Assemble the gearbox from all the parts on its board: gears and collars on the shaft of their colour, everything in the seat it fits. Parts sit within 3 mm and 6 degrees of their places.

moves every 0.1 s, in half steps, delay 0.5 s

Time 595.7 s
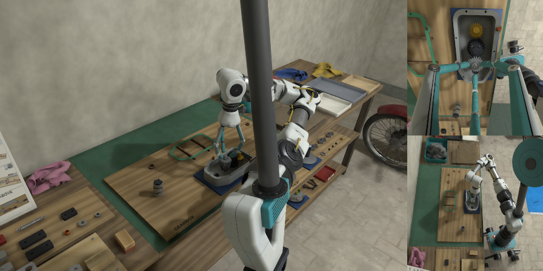C534 R530686495499600498529499404033t500477699i520511699m480511699e607644529

R452498466501456501500t500498500
R452498466501456501500e449472506
R448500468501456501500i501501500m499501500
R443500469500456500500t500499500
R443498469500454500500i501501500m499501500
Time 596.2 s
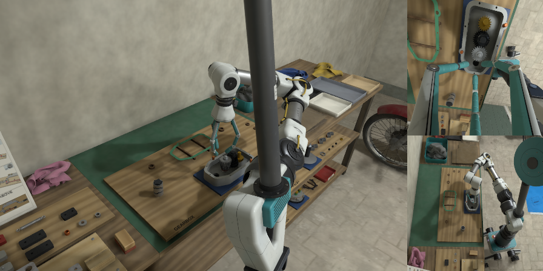C534 R523680491500600498547499412036t500476699i521513699m479512699e598635532

R446498469501454501500
R445500470501456501500t500499500i501501500m499501500
R446500472500456503500
R446500472499456501500i501500500m499500500
R446502472499456501500e442488493
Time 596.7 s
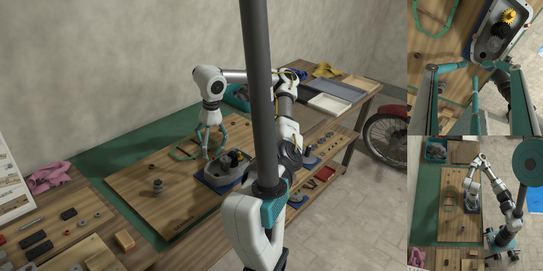C534 R512681485501600499573499432040t500473699i523514699m477514699e583628533

R445504470500456500500t500499500
R446506469501456501500
R448506468501456501500
R448506470500456503500
R449506472499456501500i501501500m499501500
